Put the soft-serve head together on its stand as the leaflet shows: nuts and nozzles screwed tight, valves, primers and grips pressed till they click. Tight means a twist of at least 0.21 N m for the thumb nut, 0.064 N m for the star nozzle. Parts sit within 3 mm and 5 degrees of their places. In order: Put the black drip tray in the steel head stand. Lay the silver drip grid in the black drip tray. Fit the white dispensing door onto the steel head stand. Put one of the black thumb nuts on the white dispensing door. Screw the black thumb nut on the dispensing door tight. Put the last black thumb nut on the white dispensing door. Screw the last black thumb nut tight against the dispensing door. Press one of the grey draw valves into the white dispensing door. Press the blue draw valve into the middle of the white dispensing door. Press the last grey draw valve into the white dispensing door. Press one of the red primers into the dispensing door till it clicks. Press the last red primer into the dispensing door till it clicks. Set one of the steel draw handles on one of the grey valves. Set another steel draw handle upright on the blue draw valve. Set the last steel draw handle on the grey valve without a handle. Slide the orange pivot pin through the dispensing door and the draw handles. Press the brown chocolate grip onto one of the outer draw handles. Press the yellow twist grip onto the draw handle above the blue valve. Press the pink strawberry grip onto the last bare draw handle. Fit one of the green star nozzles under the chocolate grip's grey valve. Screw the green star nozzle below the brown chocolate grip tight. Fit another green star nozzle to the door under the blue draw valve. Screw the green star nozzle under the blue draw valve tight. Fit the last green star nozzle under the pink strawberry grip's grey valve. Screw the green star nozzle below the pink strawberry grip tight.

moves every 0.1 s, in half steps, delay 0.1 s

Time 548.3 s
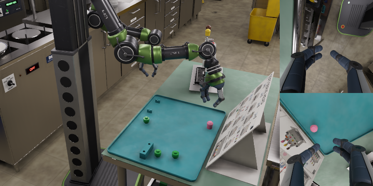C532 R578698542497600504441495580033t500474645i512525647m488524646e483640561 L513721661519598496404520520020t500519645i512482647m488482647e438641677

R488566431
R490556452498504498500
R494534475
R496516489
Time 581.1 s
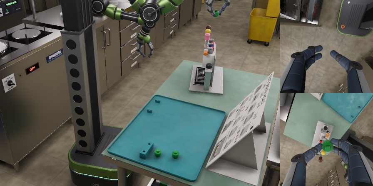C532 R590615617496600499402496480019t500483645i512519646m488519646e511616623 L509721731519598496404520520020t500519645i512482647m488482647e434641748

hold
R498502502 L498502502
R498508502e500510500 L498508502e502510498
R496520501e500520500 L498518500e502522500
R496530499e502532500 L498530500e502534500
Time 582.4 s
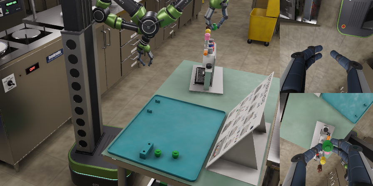C532 R590633616496600499402496480019t500483645i512519646m488519646e510632623 L509739731519598496404520520020t500519645i512482647m488482647e434657747

R498550500e502552500 L498552500e502554500
R498552500e500552500 L498552500e502554500
R498552500e500552500 L498552500e502552500
R498548500e502550500 L498548500e502552500
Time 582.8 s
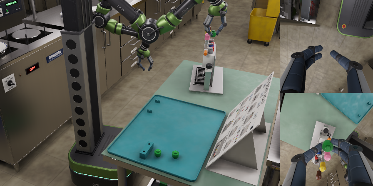C532 R590642617496600499402496480019t500483645i512519646m488519646e510642623 L509748731519598496404520520020t500519645i512482647m488482647e434666747

R498550500e502552500 L498550500e502552500
R498550500e500552500 L498552500e502554500
R496552499e500554500 L498554500e502554498
R496552501e500554500 L498552500e502554498
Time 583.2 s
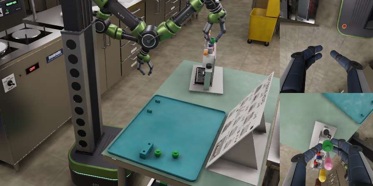C532 R590651616496600499402496480019t500483645i512519646m488519646e510650623 L509757731519598496404520520020t500519645i512482647m488482647e434675748

R498550502e500552500 L498550500e502554498
R498552502e500552500 L498552502e502554498
R498550500e502552500 L498552502e502554498
R498552500e502552500 L500552502e502554498
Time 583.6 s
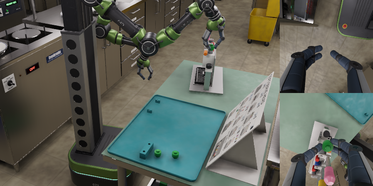C532 R590660617496600499402496480019t500483645i512519646m488519646e510660623 L509766731519598496404520520020t500519645i512482647m488482647e434684748

R498550500e502552500 L500552500e502554500
R498548500e502552500 L498550500e502554500
R498542500e504548501 L498544500e500554500
R498532500e506540499 L498534500e498546500
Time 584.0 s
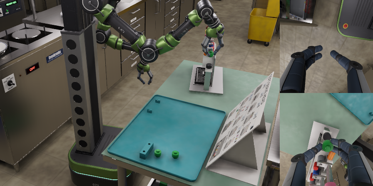C532 R590669616496600499402496480019t500483645i512519646m488519646e510669623 L509775731519598496404520520020t500519645i512482647m488482647e434693747

R498520500e504528501 L498522500e500532500
hold
R496504501
hold
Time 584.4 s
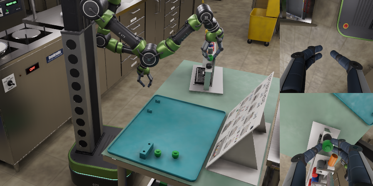C532 R590673616496600499402496480019t500483645i512519646m488519646e511674623 L509780731519598496404520520020t500519645i512482647m488482647e434699748

hold
L500500500
hold
hold
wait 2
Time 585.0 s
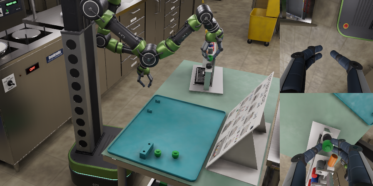C532 R590673616496600499402496480019t500483645i512519646m488519646e511674623 L509780731519598496404520520020t500519645i512482647m488482647e434699748

R498498500
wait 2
R498500500
R496504497
R497508495
R497512495
R496512497
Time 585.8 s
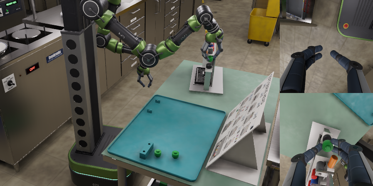C532 R590674616496600499402496480019t500483645i512519646m488519646e511674623 L509780731519598496404520520020t500519645i512482647m488482647e434699748

R496512499
R498512500
R498512502
R498512502
